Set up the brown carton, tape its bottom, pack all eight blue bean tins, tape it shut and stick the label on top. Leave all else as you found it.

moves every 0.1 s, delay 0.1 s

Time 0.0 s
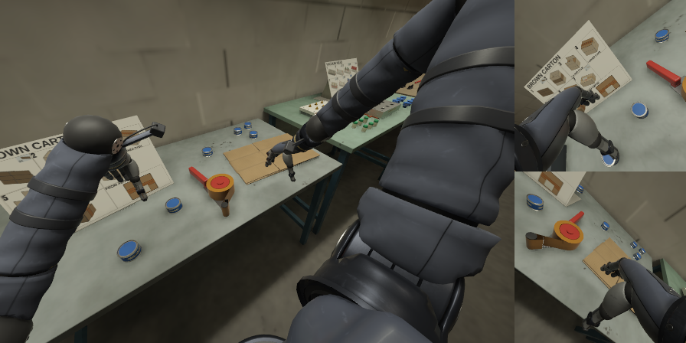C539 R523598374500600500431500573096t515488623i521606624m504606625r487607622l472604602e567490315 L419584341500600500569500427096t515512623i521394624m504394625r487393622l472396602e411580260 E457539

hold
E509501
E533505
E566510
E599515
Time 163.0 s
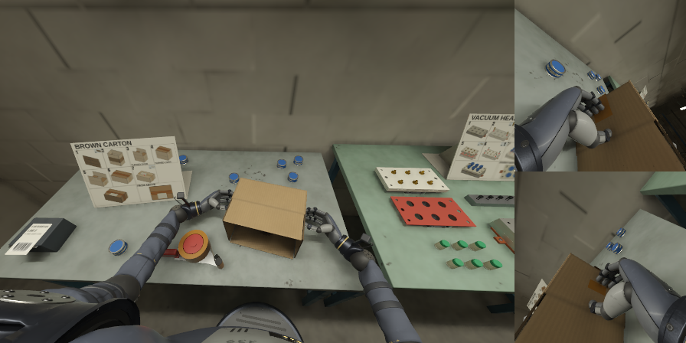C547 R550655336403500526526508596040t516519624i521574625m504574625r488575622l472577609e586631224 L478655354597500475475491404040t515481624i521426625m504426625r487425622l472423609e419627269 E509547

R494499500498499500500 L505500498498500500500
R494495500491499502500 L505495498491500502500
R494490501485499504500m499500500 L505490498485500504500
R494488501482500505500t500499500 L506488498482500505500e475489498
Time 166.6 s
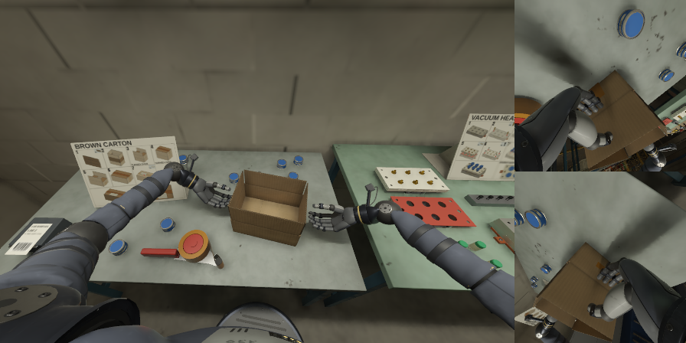C547 R556643337403501524503600508052t515514624i521580625m504580625r488580622l472582609e626597250 L474643357597500476498400492051t515486624i521420625m504421625r487420622l472418609e400603292 E509547

R505452499513500498500e515478487 L495452501513500496500e478483493
R505452498512500498500 L495451501513500496500
R504455499511500498500 L495455501511500497500
R503466499509499498500 L496466500508500497500
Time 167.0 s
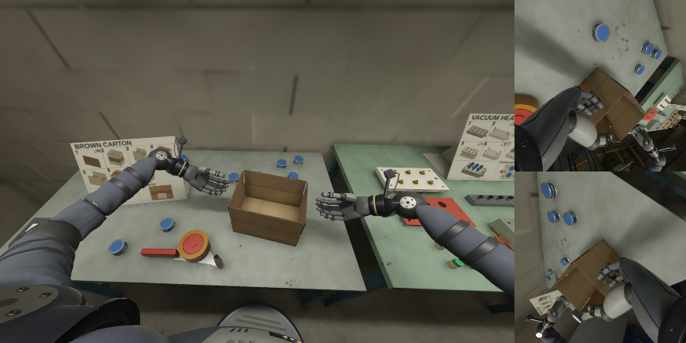C547 R559622337403500524507596526051t515514624i521579625m504580625r488580622l472582609e633587244 L471622358597500477494404473050t515486624i521421625m504421625r487420622l472418609e391596288 E509547

R502478499506499499500 L498478501506500498500
R501490500
R501498501501500500500 L500498501
hold
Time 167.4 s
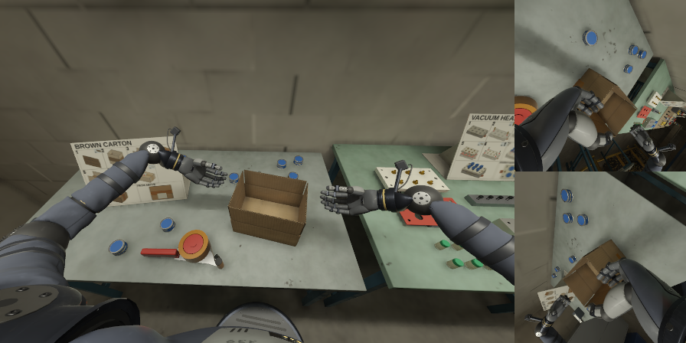C547 R559614336403500524508594533051t515514624i521579625m504580625r488580622l472582609e635583242 L471614358597500477492406466050t515486624i521421625m504421625r487420622l472418609e387593287 E509547

hold
L500500499 B503500502
B515500509
B531500519
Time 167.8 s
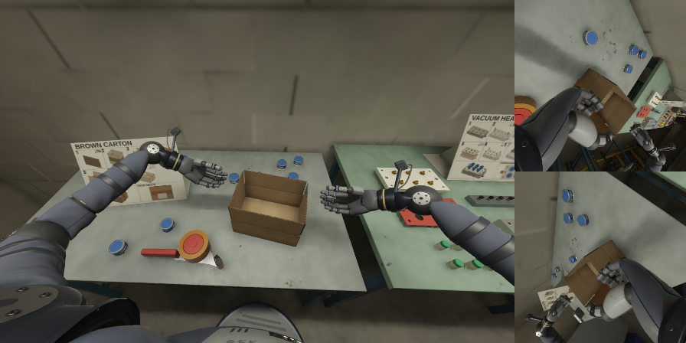C547 R559614337403500524508594534051t515514624i521579625m504580625r488580622l472582609e635583242 L471614358597500477492406466050t515486624i521421625m504421625r487420622l472418609e388593287 E509547

R500502505 B544501527
R499503507 L499504507 B549501532
B548501530
B540501525
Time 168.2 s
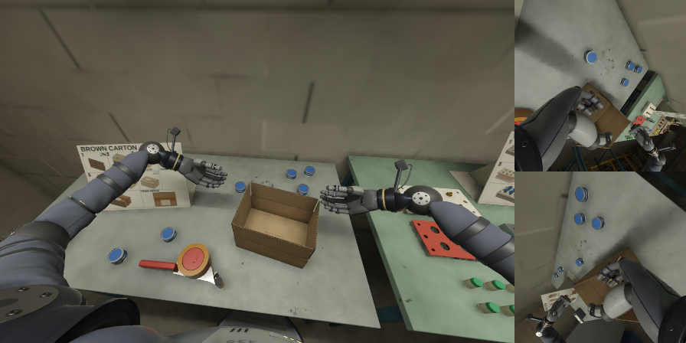C547 R559614336403500524508594533051t515514624i521579625m504580625r488580622l472582609e634583237 L470615357597500477492406467050t515486624i521421625m504421625r487420622l472418609e387593284 E509547

B525501516
R501498495 L501497496 B509500508
R501498495 B501500510
B501500523
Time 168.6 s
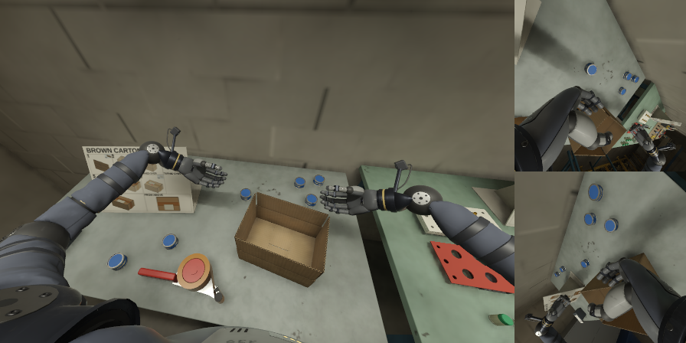C547 R559614336403500524508594533051t515514624i521579625m504580625r488580622l472582609e635583241 L471614358597500477492406467050t515486624i521421625m504421625r487420622l472418609e388593286 E509547

R499499500 L499500499 B503500539
L497503502 B505501552
R497501503 L497502502 B506501562
B507501569
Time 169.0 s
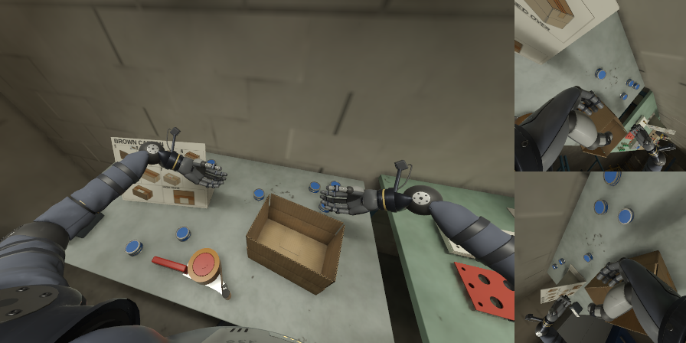C547 R559614336403500524508594533051t515514624i521579625m504580625r488580622l472582609e635583238 L470614358597500477492406467050t515486624i521421625m504421625r487420622l472418609e389593289 E509547

R499499499 B507501572
B507501573
R500500500 B506501569
B506501563
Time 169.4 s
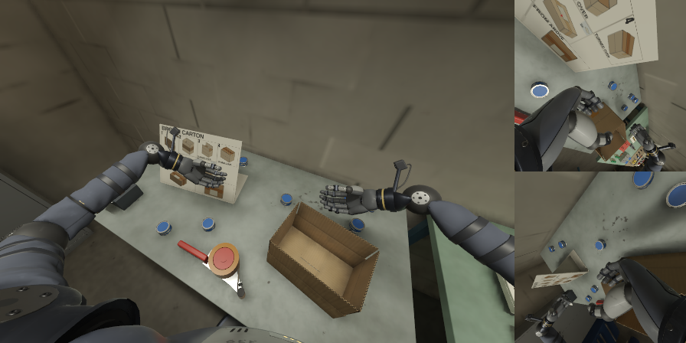C547 R559614337403500524508594533051t515514624i521579625m504580625r488580622l472582609e635584239 L470614358597500477492406467050t515486624i521421625m504421625r487420622l472418609e389593289 E509547

B505501554
B504501543
B502500529
R502500499 B501500514
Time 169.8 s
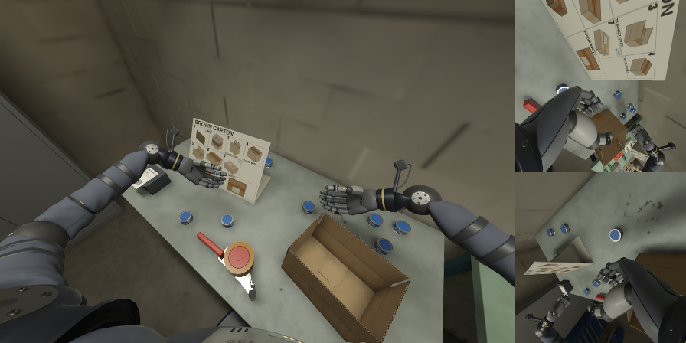C547 R559614336403500524508594533051t515514624i521579625m504580625r488580622l472582609e635583241 L470614358597500477492406467050t515486624i521421625m504421625r487420622l472418609e388593287 E509547

R503500499 L502500500
hold
hold
hold
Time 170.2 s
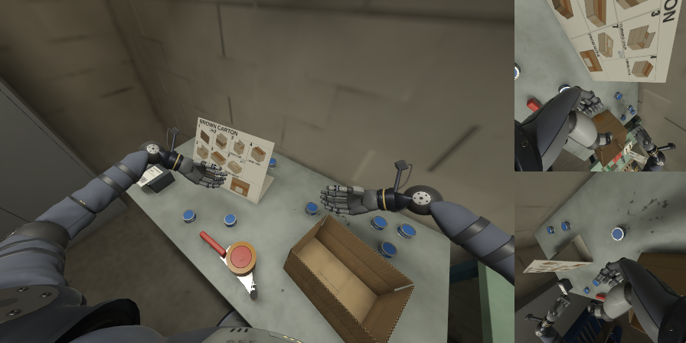C547 R559614336403500524508594533051t515514624i521579625m504580625r488580622l472582609e635583242 L470614358597500477492406467050t515486624i521421625m504421625r487420622l472418609e387593287 E509547

hold
R505496501499499497500t500494500i500506500m500506500r500506500l500506500 L494505499505505503500t500506500i500494500m500494500r500494500l500494500
R512494501499497494500t500487500i500513500m500513500r500513500l501509499 L489510498509511507500t500513500i500487500m500487500r500487500l501491500
R519499502499496491500l501508499 L486512498511513508500
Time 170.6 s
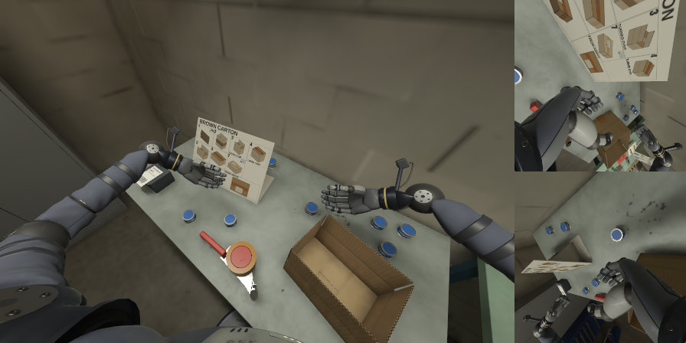C547 R561613337403503523511594533057t515511624i521583625m504583625r487583622l472586609e635583242 L469616357596504472493408462056t515489624i521417625m504417625r487417622l472414609e388593287 E509547

R523506503499495489500 L486512498511513508500
R525511503500494487500l500502500 L487512498511513509500l500497499
R525513503500494486500l500503499 L487512498511513509500
R525514503500494486500 L487512498512512508500
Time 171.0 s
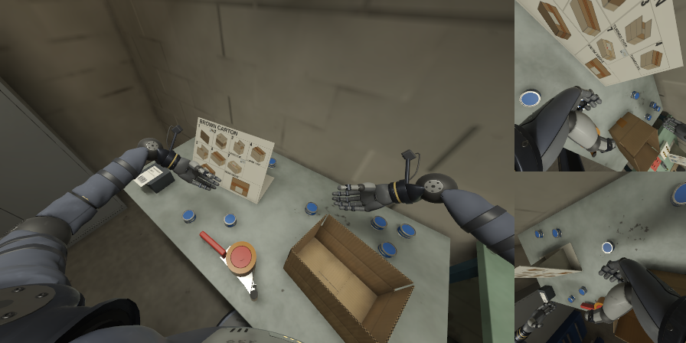C547 R571617337403520515524591534076t515501624i521592625m504592625r487592622l473592608e636580244 L463622356587522456496414449076t515499624i521408625m504408625r487408622l473408608e388592289 E509547

R525514504500494486500 L487511497512512508500
R525515503500494486500 L487511497511513508500
R525515503500494486500 L487512497511513508500
R526514503501494486500 L488512497511513508500
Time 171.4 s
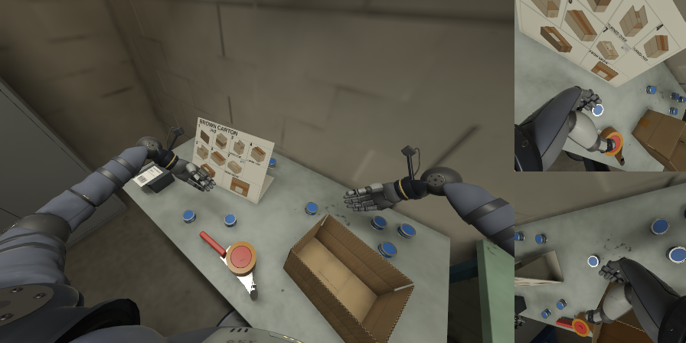C547 R582624338408540506539585536077t515501624i521592625m504592625r487593622l473594607e635579247 L456628355574540446494424436076t515499624i521408625m504408625r487408622l472406608e388590290 E509547

R526515503501495486500 L488512497511512508500
R525515503500495486500 L488511497511512508500
R524514503500494485500 L487512496511513509500
R524515503500494485500 L487512496511513509500
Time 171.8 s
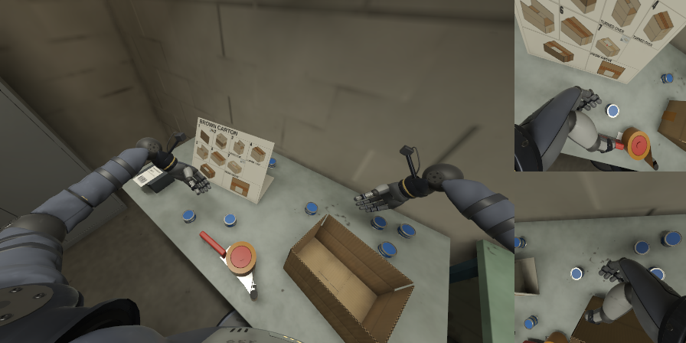C547 R593631339418558499552575541077t515501624i521592625m504592625r487593622l473594607e635579249 L450634353558557442490434425076t515499624i521408625m504408625r487408622l472406608e387589289 E509547

R525515503500494486500 L488512496511513508500
R525515502500494486500 L488512496512513508500
R525514503501495486500 L488512496512512508500
R524515503501495486500 L488512495511512508500
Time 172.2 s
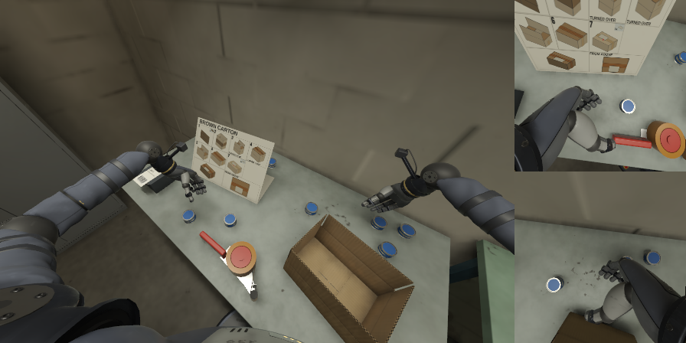C547 R605638340433574492563562546077t515501624i521592625m504592625r487593622l473594607e634579252 L444639351538573444482446418076t515499624i521408625m504408625r487408622l472406608e385588287 E509547

R524516503500494486500 L488512495511513508500
R524516503500494486500 L488513495511513508500
R524516503500494485500 L487513495511512508500
R524515502500494485500e499498504 L487513495511512508500
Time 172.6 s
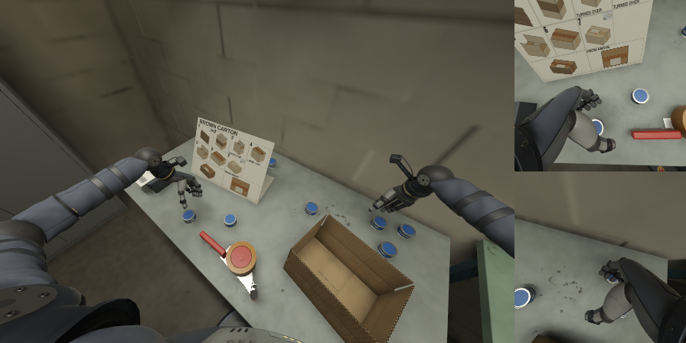C547 R616645341450586487570548552077t515501624i521592625m504592625r487593622l473594607e633580254 L438646350518585451472457414076t515499624i521408625m504408625r487408622l472406608e382586284 E509547

R524515502501495486500 L487513495511513508500
R524515502501495487500 L488513494511513508500
R521515502500495487500 L488513494511512508500
R518512502500496489500 L488513495511512508500
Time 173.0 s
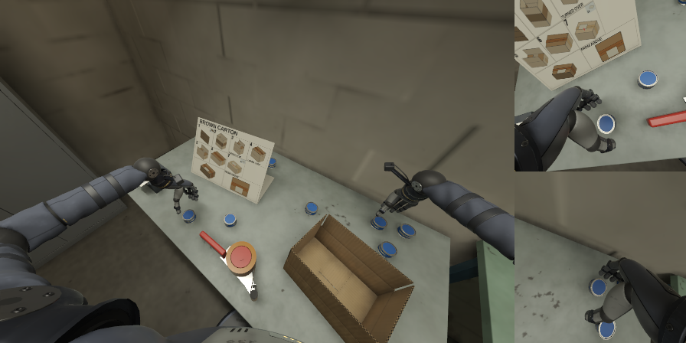C547 R627652342470594484574533558077t515501624i521592625m504592625r487593622l473594607e632580256 L432651348500594465460468414076t515499624i521408625m504408625r487408622l472406608e379584280 E509547

R513509502500497492500 L488512495511512508500
R507505501500498496500 L493508496507508505500
R502501500
L500500500
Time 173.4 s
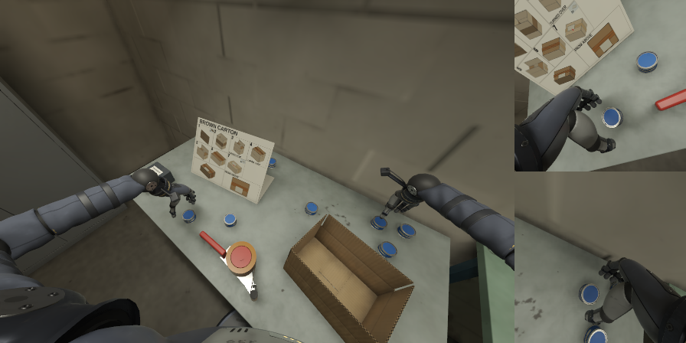C547 R632656343480596483574526561077t515501624i521592625m504592625r487593622l473594607e631581258 L428656347487597478451474417076t515499624i521408625m504408625r487407622l472406608e376582276 E509547

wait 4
R499500500
hold
hold
hold
R500506498 L500506500
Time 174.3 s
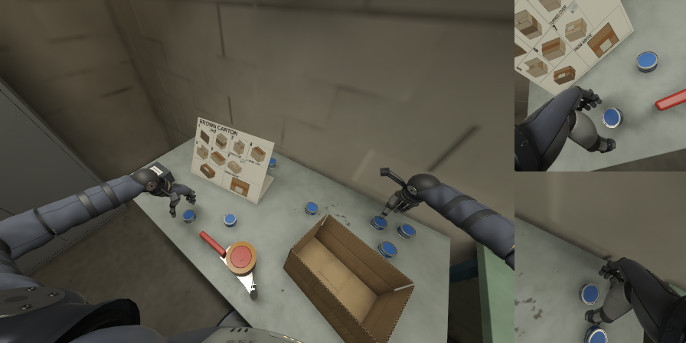C547 R632656343480596483574526561077t515501624i521592625m504592625r487593622l473594607e631581258 L428656347487597478451474417076t515499624i521408625m504408625r487407622l472406608e376582276 E509547

R500513496 L501514501
R500520495 L501521502
R500523495 L501523502
R500523497 L500523501
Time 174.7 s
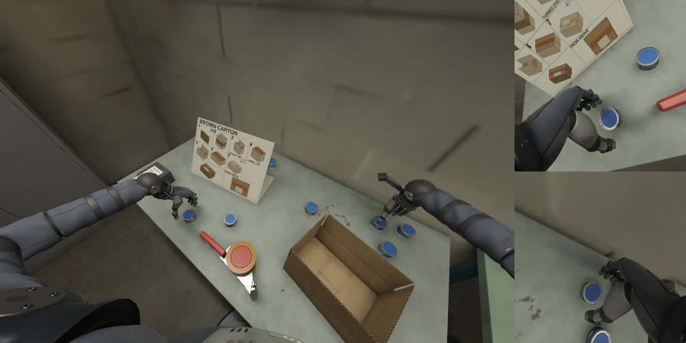C547 R632662342480596483574526562077t515501624i521592625m504592625r487593622l473594607e630583257 L428662348487597478451474417076t515499624i521408625m504408625r487407622l472406608e377585276 E509547

R500521499 L500521500
R500520500 L500520500
R500519500t500505500i500495500m500496500r500496500l500496501 L500518500t500495500i500504500m500504500r500504500l500504501
R500512500t500512500i500487500m500488500r500489500l500489502 L500512500t500487500i500512500m500512500r500511500l500511502
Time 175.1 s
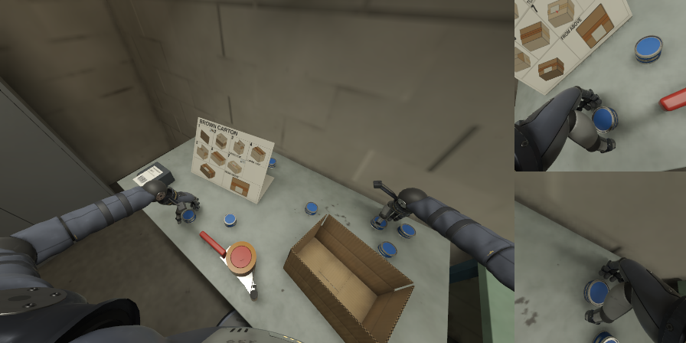C547 R632671341480596483574527561077t515501624i521592625m504592625r487592622l473594607e628587258 L428671348487597477451474417076t515499624i521408625m504408625r487408622l473406608e380590277 E509547

Rt500512500i500487500m500488500r500489500l500489501 Lt500487500i500512500m500512500r500511500l500511501
Rt500512500i500487500m500488500r500488500l500487500 Lt500488500i500512500m500512500r500512500l500513500
Rt500510500i500495500m500495500r500495500l500495500 Lt500501500i500501500m501500500r500506500l500504500
Rt500498500i499500500m500499500r500494500l500495500 L500499500t501486498i500507499m500502499r500504500l500501500
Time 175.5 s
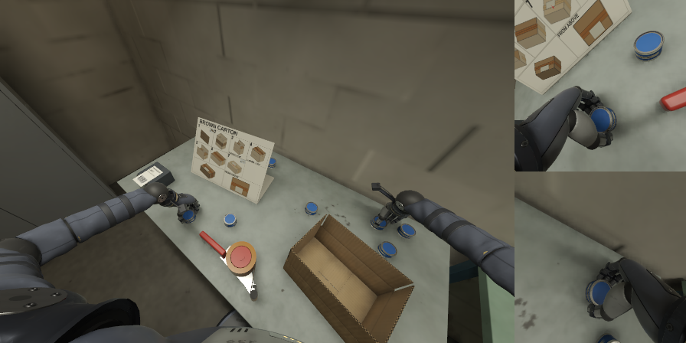C547 R632673341480596483574526561051t515513624i521578625m504580626r488579622l473579609e627589259 L428673348487597478451474417052t515487624i521420625m504421625r487421622l473422609e381591277 E509547

Rt501514498i499493499m500496499r500496500 Lt502469493i499515498m500506498l500499500
Rt502530493i499484497m500491497 Lt504458488i499521496m500511498
Rt503542487i500478495m500488497 Lt503462489i499522496m500511498
R500498500t503539488i500478495m500488497 L500499500t504461487i499527494m501516497r500504500l500504500
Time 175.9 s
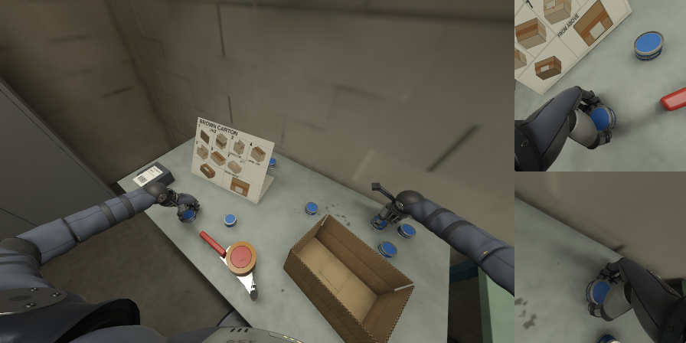C547 R632673341480596483574526562048t515516624i521578625m504580625r488574622l473576609e627589259 L428673348487597478451474417048t515482624i521419625m504419625r487423622l473421609e381591277 E509547

R500490500t504540487i499474494m500484496r500496500l500497500 L500493500
R499480500t503538488i499475494 L500486500t504463487
R497469499501499499500t503535490i499477495r500494498e510484493 L501477500t503465489i499525495m501515497e493486501
R492462498502496499500t502532491i499479495m502485496e512481490 L503471499501500500500t502467490i499524495
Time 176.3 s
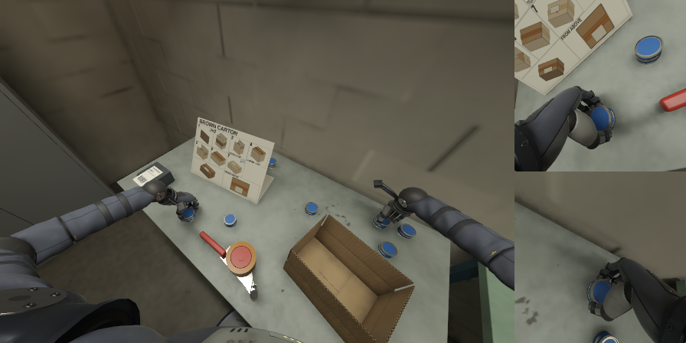C547 R632667341480597483574526562046t515517624i522577625m503580625r487573622l473573609e628587257 L428669347487597478451474417047t515482624i521419625m504420626r487427622l473425609e380590276 E509547

R483462496504491499500t502528493i499483497m502487497r501496499e512483487 L507468500502499499500t502470492i499522496m501513497
R474465495505487498500t501525494i498485497m502488497r501498500e511485483 L510467499503499498500t502472492i499521496
R469468493506485497500t500522496i498486498m501489498r501499500e510486483 L514466499505499497500t502473493i499520497m501512497
R466469492507484498500t500520496i498487498 L518466499506498497500t501474494
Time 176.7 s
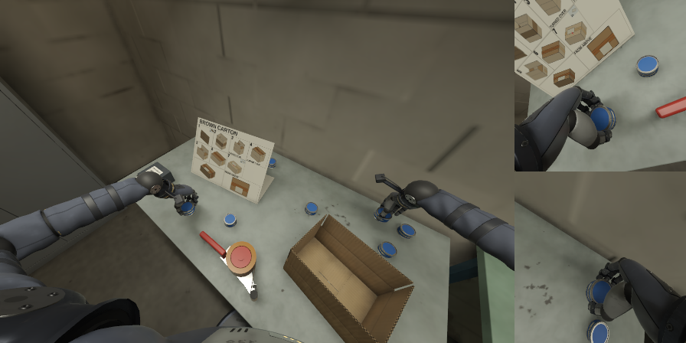C547 R624652339485598487565519573047t516516624i522576625m504579626r488572622l473573609e634580252 L431656348489598481451478415048t515482624i521420625m504420626r487427622l473425609e377583276 E509547

R465470492507483498500m501490498 L521467499506498496500t501475494i500519497
R465470492507483497500t500520496i499488498r500499500 L522467499507498496500
R465470492507483497500t500522496i499487498 L523467499508498496500
R465470492507483498500t500525495i499486497m501489497r500498500 L523466499508498496500t502473493
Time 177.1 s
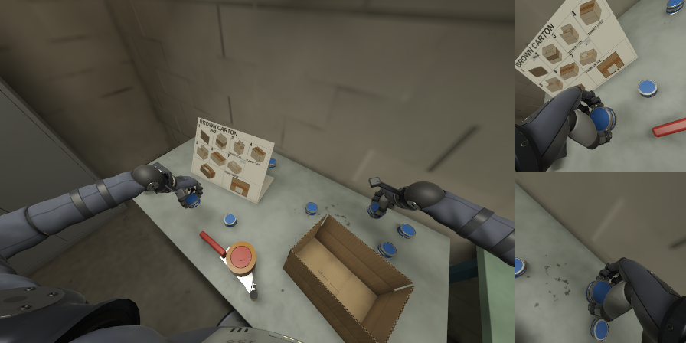C547 R609639336492600495545508589047t515516624i522576626m504579626r488572622l473573609e637575246 L441641348495599491453490412048t515483624i522420626m504420625r487427622l473425609e375579275 E509547

R466470492507483498500t501526494i499485497 L522466499507498496500t502471492i498520496
R466470492507483497500 L522467499507498496500
R465470492507483497500r500497499 L523467499507498496500
R466470493507483498500t501527494 L523467499507498496500
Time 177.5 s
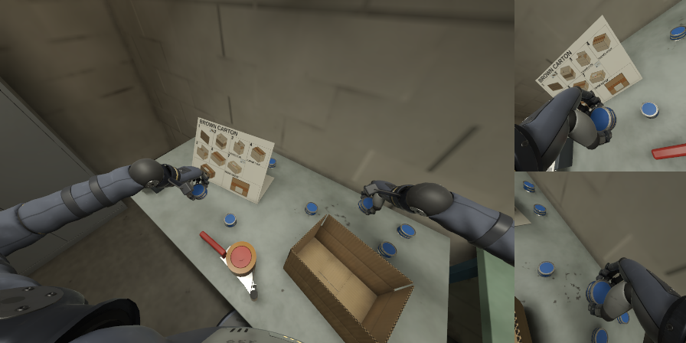C547 R594626333497600505521496598047t515516624i522576625m504579626r488572622l473573609e638571242 L451627348501600503456503410048t515483624i521420625m504420625r487427622l473425609e375578276 E509547

R466470493507483498500 L522469499507498496500t503470492m501512497
R467472492507483498500 L520471499507498497500
R473477493506486498500 L516476499505499497500
R481483495504490498500t501526495r500498500 L512482499504499498500
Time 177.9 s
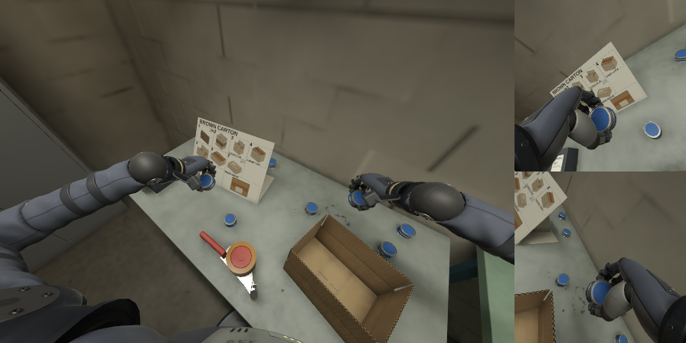C547 R580614330498599515496485599047t515516624i522575625m504579626r487572621l473573609e639569241 L460614348506599513459514410048t515483624i521420625m504420625r487427622l473425609e377581279 E509547

R489491498 L507491499
L502497500
R500500500500500501500t501525495i498486497
L500500500
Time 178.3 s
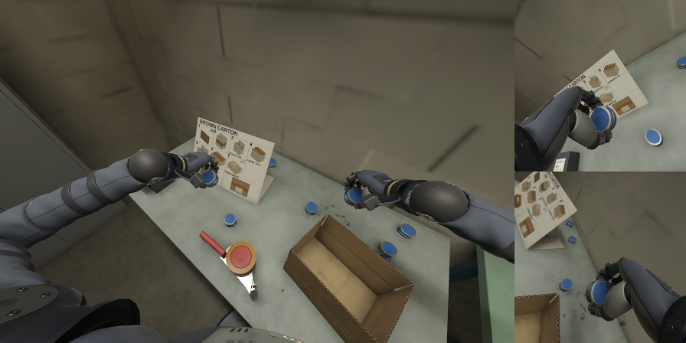C547 R576610330499599517490483598047t515516624i522575625m504579626r487572622l473573609e639569242 L462610348507599516460517410048t515483624i521420625m504420625r487427622l473425609e379582281 E509547

hold
hold
B499500492
B496500478
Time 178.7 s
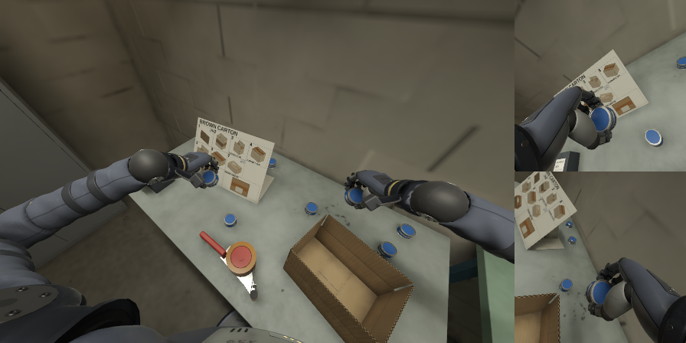C547 R576610330498599517490483598047t515516624i521576625m504579626r487571622l473573609e639568242 L462610348507599516460517410048t515483624i521420625m504420625r487427622l473425609e379582281 E509547

L501499500 B493500461
R502499497 B490500448
B488501438
L502499498 B487501431
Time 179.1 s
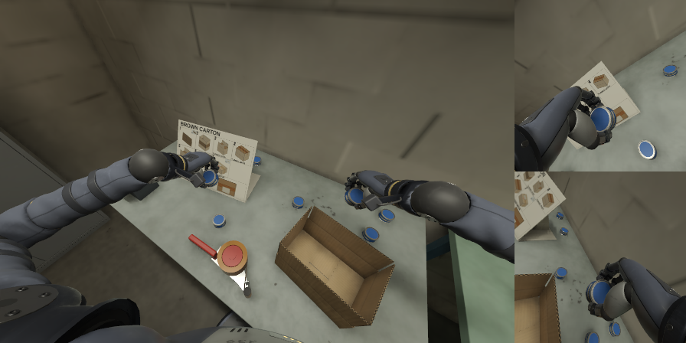C547 R576610329498599517490483598047t515516624i521576625m504579626r487571622l473573609e639568245 L463610348507599515460517410048t515483624i521420625m504420625r487427622l473425609e378582279 E509547

B487501429
L500500500 B487501430
B488501435
B490501443
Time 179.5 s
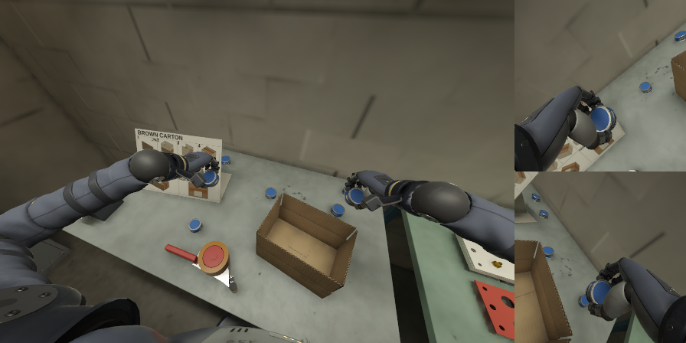C547 R576610329498599517490483598047t515516624i521575625m504579626r487571622l473573609e639568246 L463610348507599515460517410048t515483624i521420625m504420625r487427622l473425609e378583279 E509547

B492500455
L498500500500500499500 B494500469
B497500485
R498499502 L497500500
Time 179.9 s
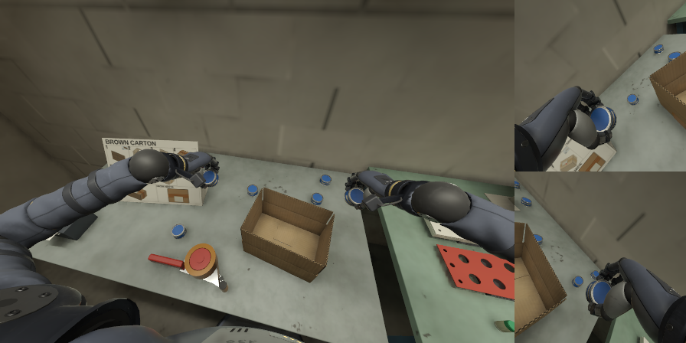C547 R576610329498598517490483598047t515516624i521575625m504579625r487571622l473573609e639568243 L463610348507599516460517410048t515483624i521420625m504420625r487427622l473425609e378582281 E509547

R498500502
R499500501
hold
hold
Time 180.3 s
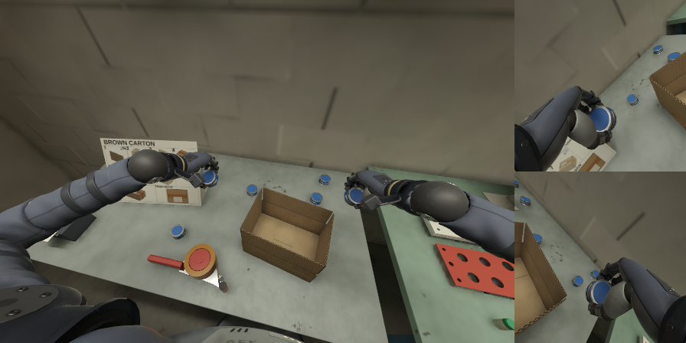C547 R576610330498599517490483598047t515516624i521575625m504579626r487571622l473573609e639568242 L463610348507599515460517410048t515483624i521420625m504420625r487427622l473425609e379582281 E509547

L510500494498500501500
L520501490495500502500
L533502484492500504500
L543502480490500505500
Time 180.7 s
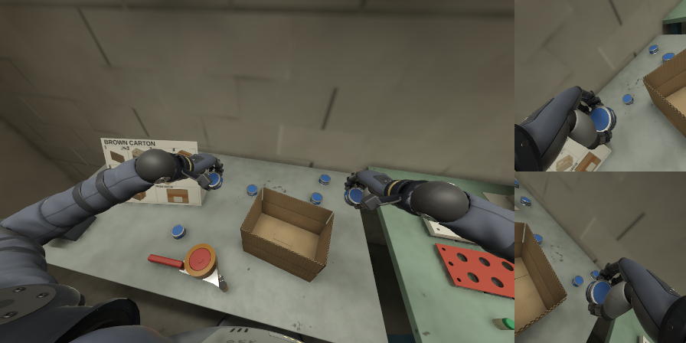C547 R576610330498599517490483598047t515516624i521575625m504579625r487571622l473573609e639569242 L468611345505599511460512409048t515483624i521420625m504420625r487427622l472425609e382585285 E509547

L547502477490500505500
L547502477489500505500
L546502477489500505500
L546503477489500505500e553502534
